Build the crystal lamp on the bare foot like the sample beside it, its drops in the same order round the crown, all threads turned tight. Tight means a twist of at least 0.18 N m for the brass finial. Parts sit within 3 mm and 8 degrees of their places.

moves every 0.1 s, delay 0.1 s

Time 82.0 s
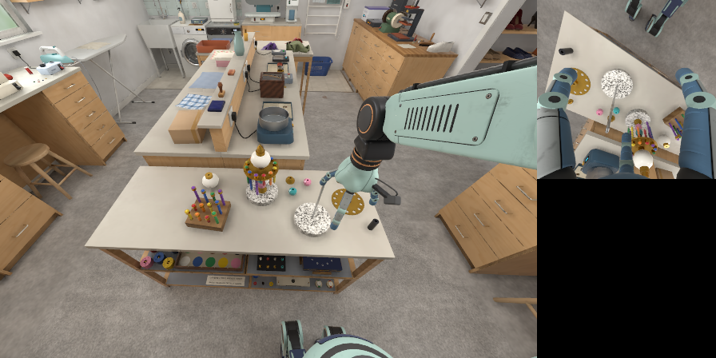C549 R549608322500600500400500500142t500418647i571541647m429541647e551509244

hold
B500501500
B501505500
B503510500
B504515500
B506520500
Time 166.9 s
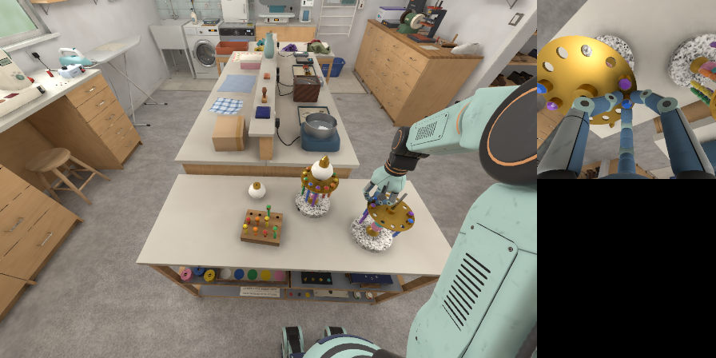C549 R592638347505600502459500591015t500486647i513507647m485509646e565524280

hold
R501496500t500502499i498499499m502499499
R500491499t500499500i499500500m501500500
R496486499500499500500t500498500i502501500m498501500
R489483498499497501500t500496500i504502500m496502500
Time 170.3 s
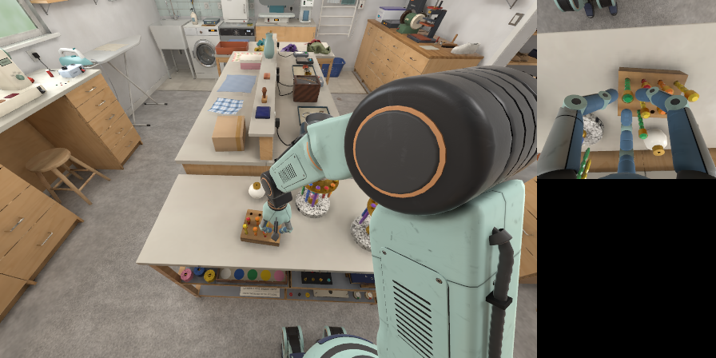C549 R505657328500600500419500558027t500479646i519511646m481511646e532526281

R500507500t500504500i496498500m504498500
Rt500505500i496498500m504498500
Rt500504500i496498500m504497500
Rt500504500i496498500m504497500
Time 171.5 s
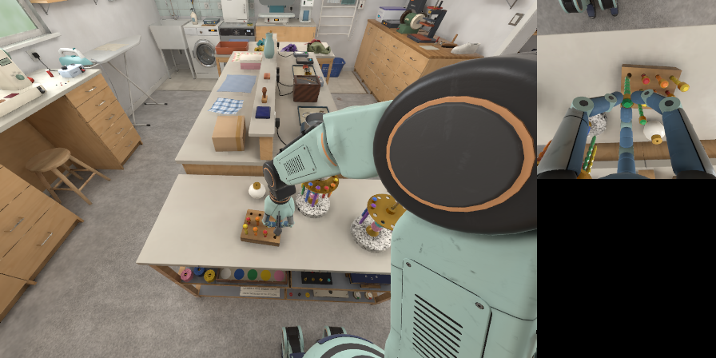C549 R507645328500600501419500558014t500486646i514508646m487507646e535521275

R544468497
R547470497
R547472497
R547473497
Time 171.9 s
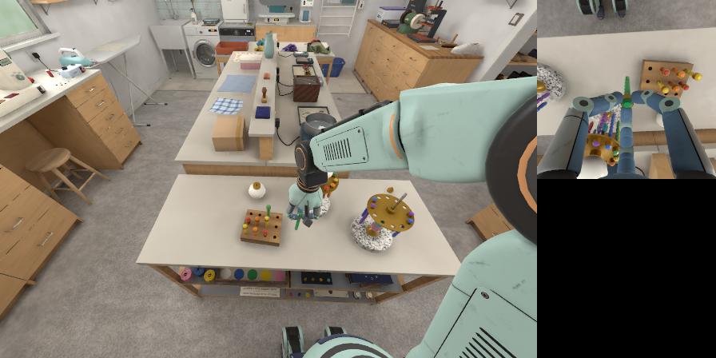C549 R526631327499600500419499558014t500486646i514508646m487507646e545514263

R549473497
R549474497
R550475497
R551477497
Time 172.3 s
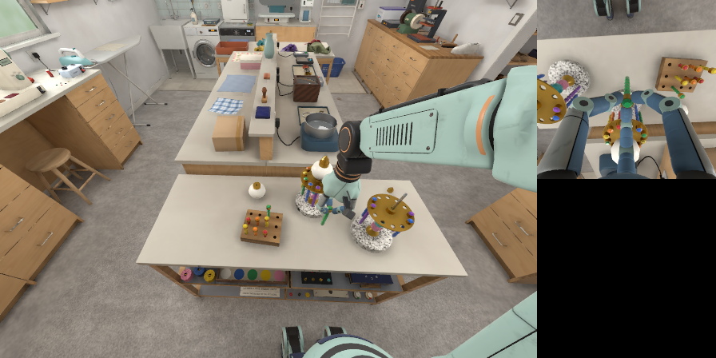C549 R549618325499600501419499558014t500486646i514508646m487507646e551510251

R553480497
R553482497
R553485496
R555488497
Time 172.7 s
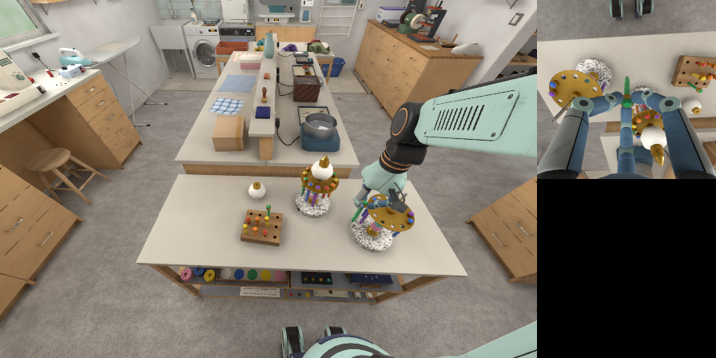C549 R569610324499600501419499558014t500486646i514508646m487507646e552510248

R555493497
R556496497
R554500497
R549503497
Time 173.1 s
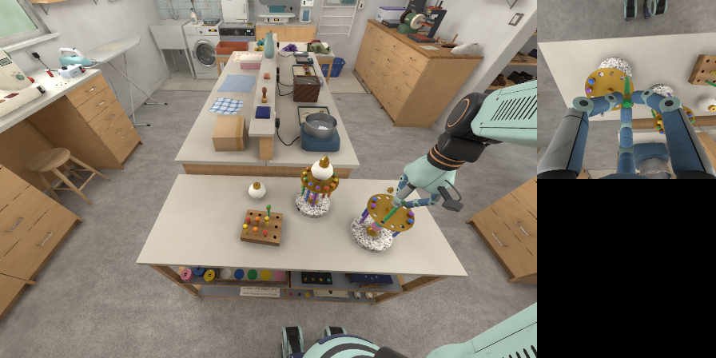C549 R593607322499600501419499558014t500486646i514508646m487507646e555510251

R537504498
R524504499
R512503499
hold
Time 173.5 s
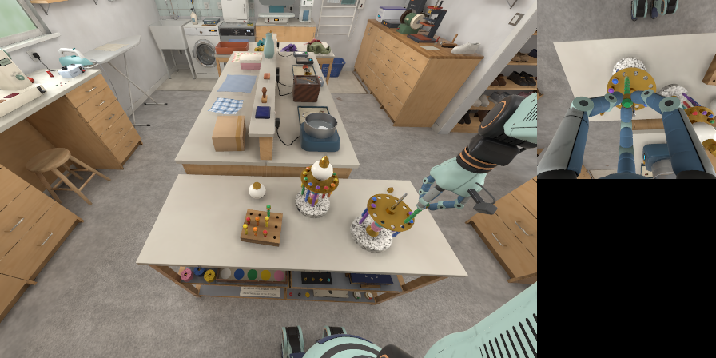C549 R607609322499600501419499558014t500486646i514508646m487507646e560512256

hold
hold
R501507501t500505498i492496497m509496496
R502515501t500504498i494497497m507497496
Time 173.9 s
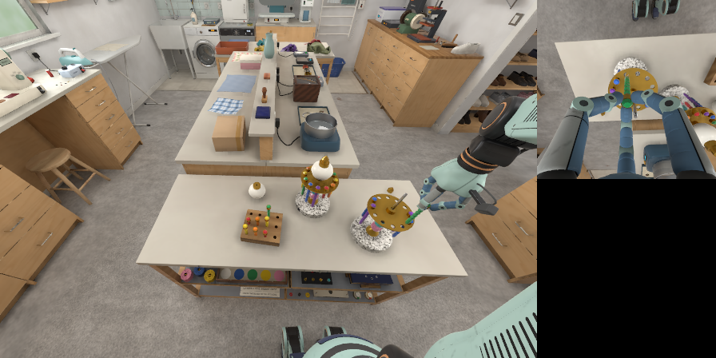C549 R607609322500600501419499558014t500486646i514508646m487507646e561512256

R501517501i495497498m506498497
R500515501501500500500t500503499
R500516500i496498498m505498498
R500519499
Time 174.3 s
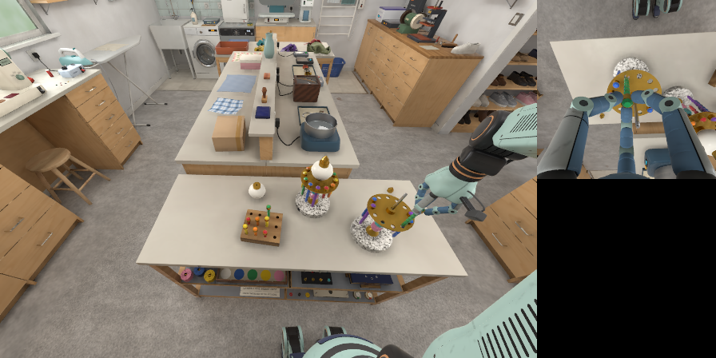C549 R607617322499600501419499558015t500486646i514508646m487508646e563513260

R500527500t500503499
R500535500m504498498
R500536500t500502499i496498498
R500532500
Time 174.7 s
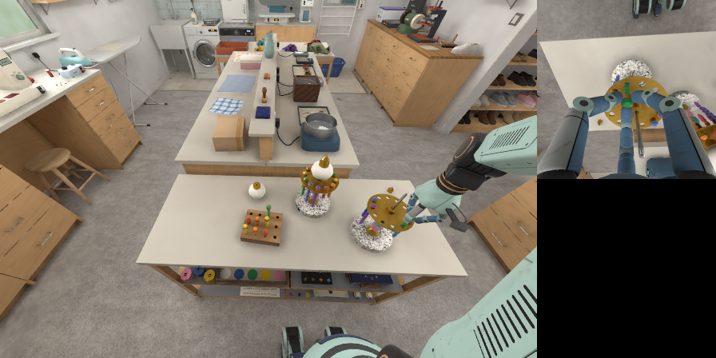C549 R607631322499600501419499558015t500485646i514508646m486508646e566516265

R500523500
R500514500
R500507500i497498499
hold
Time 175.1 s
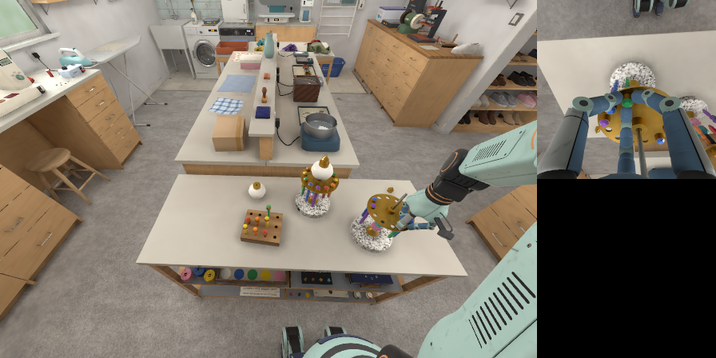C549 R607638322500600501419499558015t500485646i514508646m486508646e569518268

Rm504499499
hold
R500499500t500502499i497499499m503499499
R500495500t500501500i499500500m501499500
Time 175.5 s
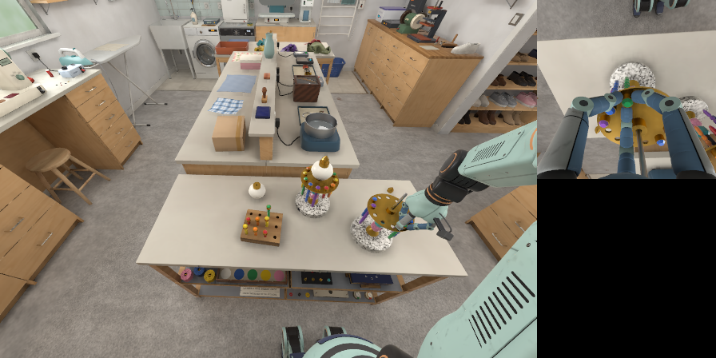C549 R607638322500600501419499558015t500485646i515508646m487508646e569518269

R500490500t500499500i501500500m499500500
R500482497t500496500i503501500m497501500
R498477494t500495500i505502500m496503500
R492482488t500491500i507504500m493504500
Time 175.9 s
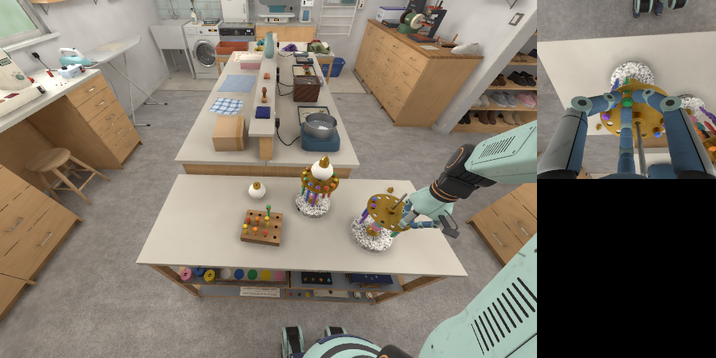C549 R607632321500600501419499558020t500483646i516509647m485509647e567517266

R484492484i505503500
R470501489
R458506497m498501500
R451508502
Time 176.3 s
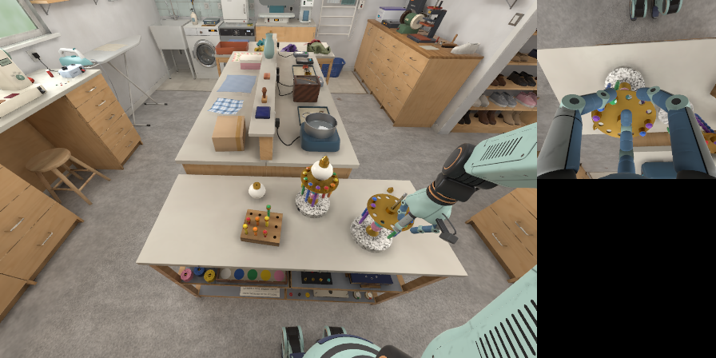C549 R598630316500600501419499558034t500475646i522512647m479512647e561513259

R448509505
R447509506
R447509508
R447509509
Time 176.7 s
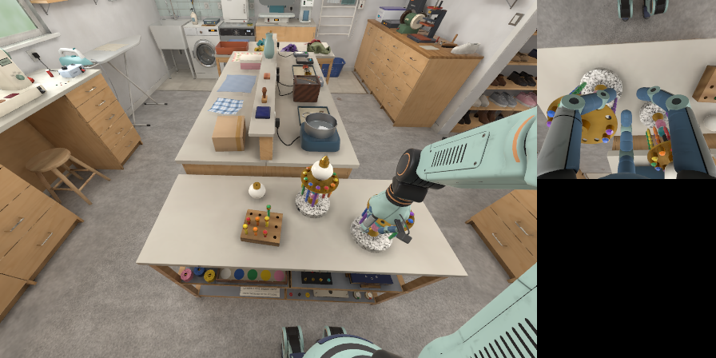C549 R575633318501600501419500558034t500475646i522512647m478512647e556512257

R448510509
R448510510
R448510511
R448509513
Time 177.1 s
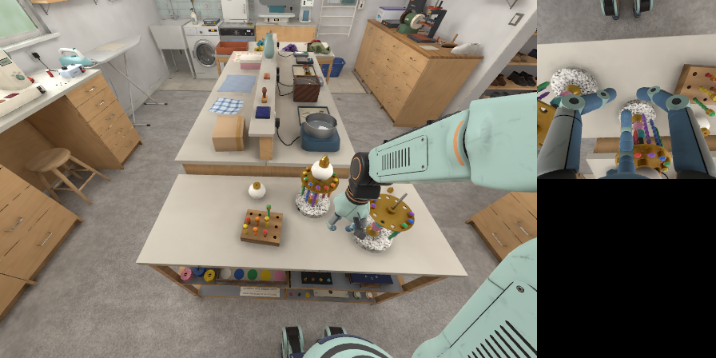C549 R553638322501600501419500558034t500475646i522512647m478512647e552513260

R448509515
R449510517
R450510519
R451510523
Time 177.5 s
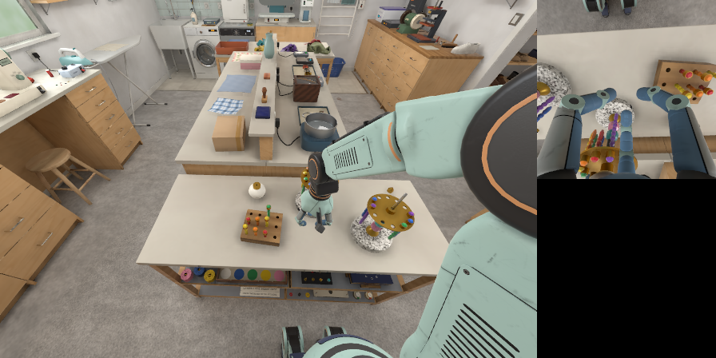C549 R530642328501600501419500558034t500475646i522512647m478512647e546516268

R453510527499500501500
R457510531
R460511534
R463513533
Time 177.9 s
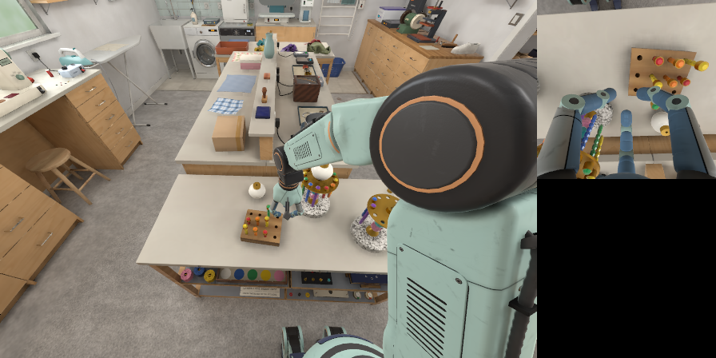C549 R511646340501600499419501558034t500475646i522512647m478512647e537523280

R468515529
R479516520
R490514511
R496508505
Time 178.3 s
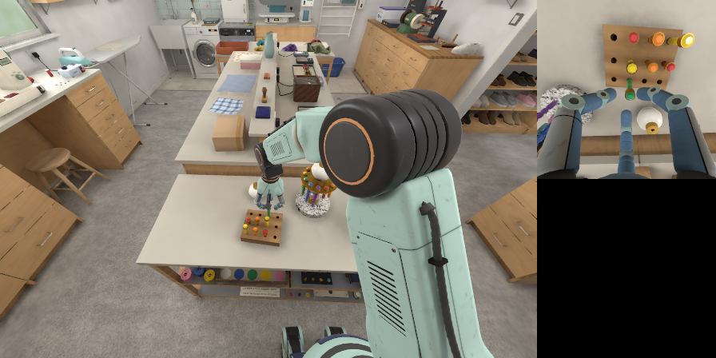C549 R499652350500600499419501558034t500475646i522512647m478512647e529533290

hold
hold
hold
R500505500t500505500i495498500m505497500
R500510500
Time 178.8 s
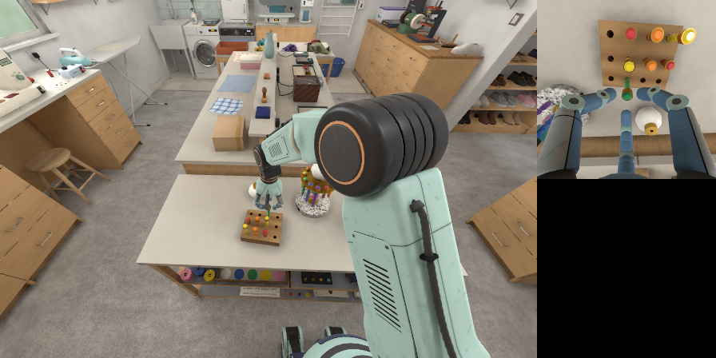C549 R498653351500600500419500558034t500475646i522512647m478512647e528535292

R500512500t500505500m505497500
R500510500t500505500i495497500m505497500
R500506500t500505500i496497500m505497500
R500503500t500505500i496497500m505497500
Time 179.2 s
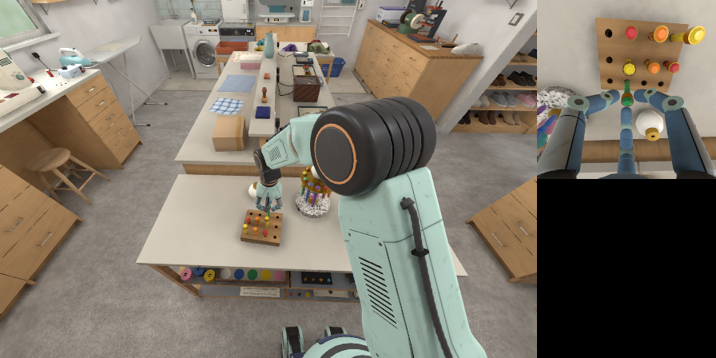C549 R498658351500600500419500558021t500482646i516510647m484509647e527537294

Rt500505500i495497500m505497500
Rt500501499i497499498m503498498
Rt500504498i493496496m507496496
R500499500t500507496i490494494m511494493
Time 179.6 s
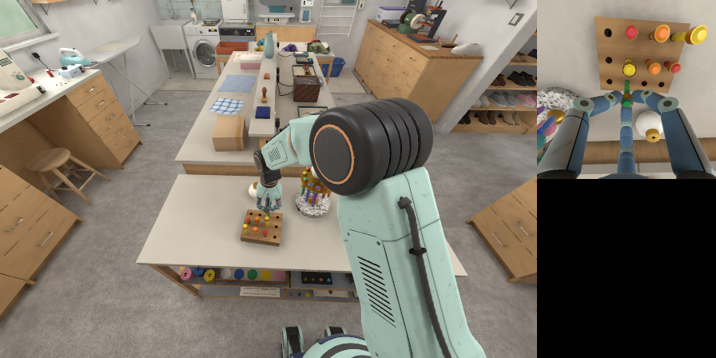C549 R498658351500600500419500558016t500484647i514508647m487507647e527538294

R500491500t500508496i489494494m512494493
R500481500m511495494
R502472500500502500500
R506465500500504500500
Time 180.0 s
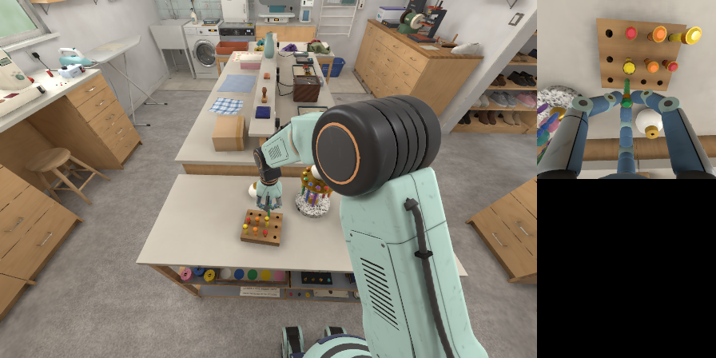C549 R498654351500600500419500558014t500485646i514508646m487507646e528536292

R518463500500507500500
R530464500500511500500
R537465500500513500500
R539465499500514500500
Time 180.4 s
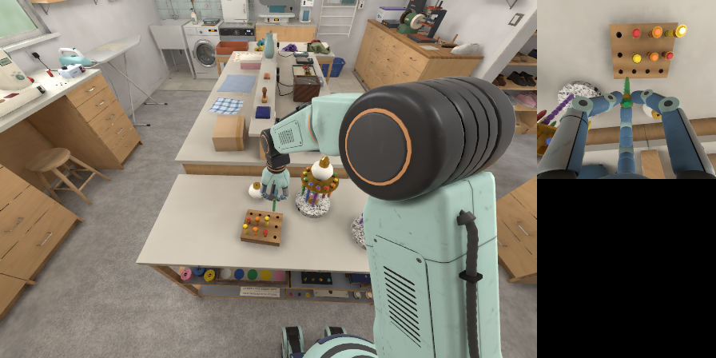C549 R508637351499600500427499568014t500485646i513508646m487507646e536526283

R541466499499514500500
R541467499499514499500
R541468500500514499500
R542468500500514499500
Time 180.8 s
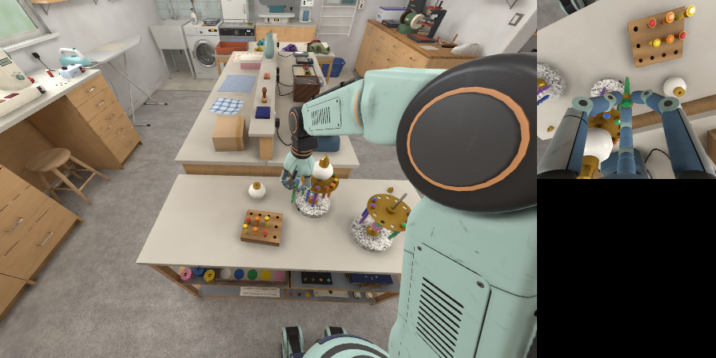C549 R525622351500600500443500582014t500485646i513508646m487507646e544520275

R543469500500514500500
R544470500500514500500
R546473499500514499500
R547477499499514499500
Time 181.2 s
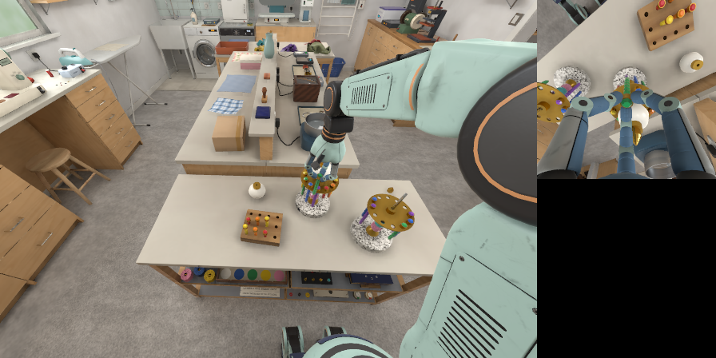C549 R544609351499600501461499592014t500485646i513508646m487507646e550516269

R548481500499514499500
R550485500500514499500
R552490499500514499500
R552496499500514500500i490493495
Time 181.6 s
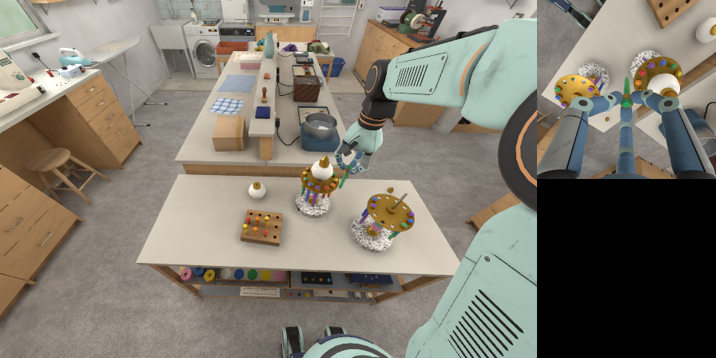C549 R563602351500600500479500598014t500485646i513508646m487507646e554516268

R552503500500514500500
R551509500500514499500
R547515499500513499500
R542517499500512499500
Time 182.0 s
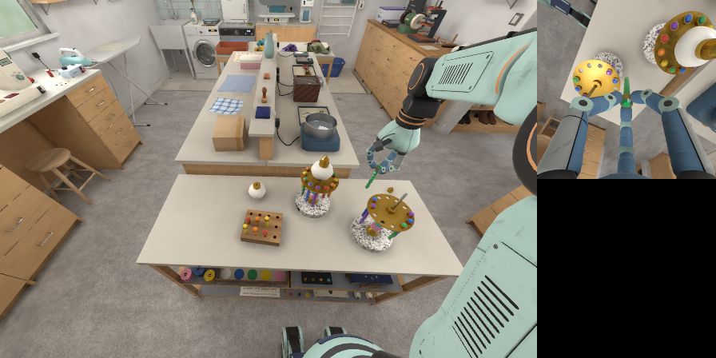C549 R588603351499600500503500600014t500485646i514507646m487507646e562519272

R530514499500509499500
R518510500500506499500
R508505500
R502502500
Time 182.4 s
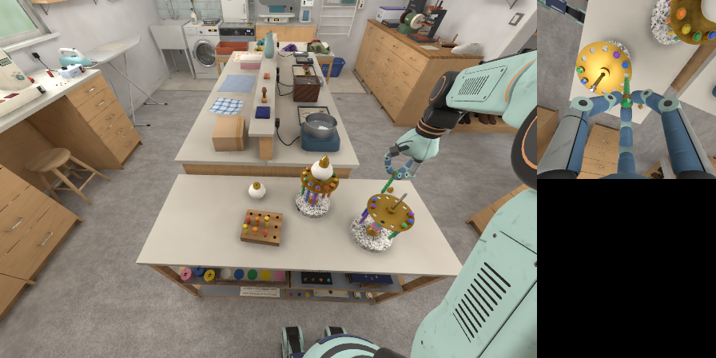C549 R599609351500600500515500599014t500485646i514507646m487507646e566521275

hold
hold
R500507500500500501500t500506497i492495496m509496496
R500514501t500505498i493496497m507497497
